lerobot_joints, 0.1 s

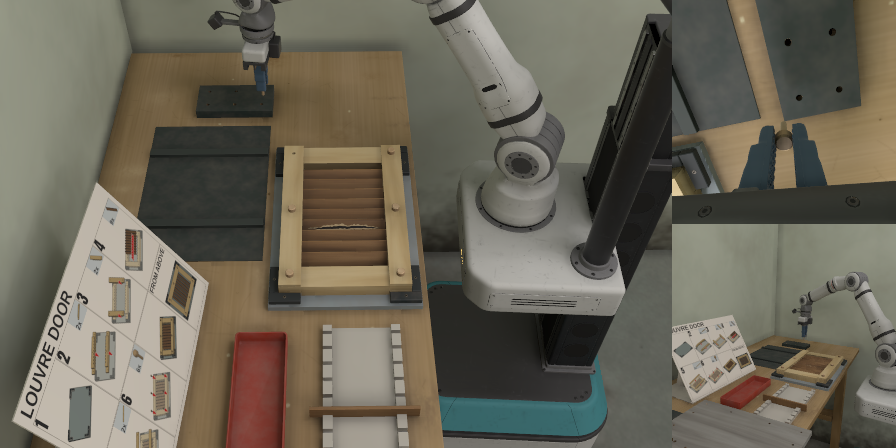R joints 21 30 87 0 63 -17, 603 -207 86, 0 0 -100, -7 -100 0, 13. Torso joints 380. Base. Camera 374 1135 1175, 3 -66 -75, -100 -5 0
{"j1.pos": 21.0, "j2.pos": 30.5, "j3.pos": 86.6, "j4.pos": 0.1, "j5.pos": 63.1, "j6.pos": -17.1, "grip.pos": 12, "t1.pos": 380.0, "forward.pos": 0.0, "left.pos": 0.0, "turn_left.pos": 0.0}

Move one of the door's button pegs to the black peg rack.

{"j1.pos": 22.0, "j2.pos": 32.3, "j3.pos": 84.5, "j4.pos": -0.2, "j5.pos": 63.2, "j6.pos": -23.7, "grip.pos": 0, "t1.pos": 380.0, "forward.pos": 0.2, "left.pos": 0.0, "turn_left.pos": 0.0}
